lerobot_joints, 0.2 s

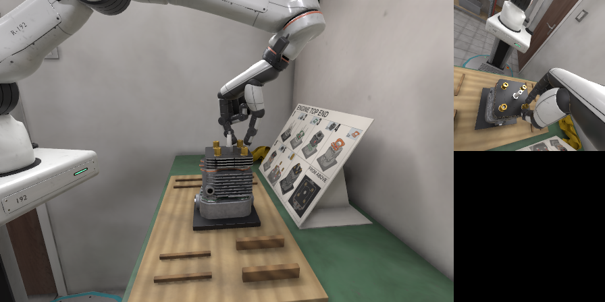R joints -14 49 56 -112 -135 79, 609 188 1007, 2 1 -100, -97 25 -1, 6, tips 22 46 176, 23 85 178, 9 63 91, -15 59 81, -32 58 74. Torso joints 549. Base. Camera 686 -410 1144, -18 94 -28, 98 18 -1
{"j1.pos": -14.1, "j2.pos": 48.9, "j3.pos": 56.5, "j4.pos": -111.7, "j5.pos": -134.9, "j6.pos": 78.7, "grip.pos": 5, "thumb_x.pos": 21.8, "thumb_y.pos": 46.4, "thumb_z.pos": 176.0, "index_x.pos": 22.8, "index_y.pos": 85.4, "index_z.pos": 177.6, "middle_x.pos": 9.2, "middle_y.pos": 62.7, "middle_z.pos": 91.4, "ring_x.pos": -14.5, "ring_y.pos": 59.5, "ring_z.pos": 81.2, "little_x.pos": -31.5, "little_y.pos": 58.3, "little_z.pos": 73.6, "t1.pos": 548.5, "forward.pos": 0.0, "left.pos": 0.0, "turn_left.pos": 0.0}

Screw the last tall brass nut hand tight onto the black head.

{"j1.pos": -18.7, "j2.pos": 52.2, "j3.pos": 51.2, "j4.pos": -113.5, "j5.pos": -148.3, "j6.pos": 70.1, "grip.pos": 6, "thumb_x.pos": 20.9, "thumb_y.pos": 44.9, "thumb_z.pos": 176.7, "index_x.pos": 22.0, "index_y.pos": 86.6, "index_z.pos": 177.5, "middle_x.pos": 9.2, "middle_y.pos": 61.7, "middle_z.pos": 101.4, "ring_x.pos": -14.5, "ring_y.pos": 57.5, "ring_z.pos": 90.2, "little_x.pos": -30.5, "little_y.pos": 56.3, "little_z.pos": 81.6, "t1.pos": 548.5, "forward.pos": 0.0, "left.pos": 0.0, "turn_left.pos": 0.0}
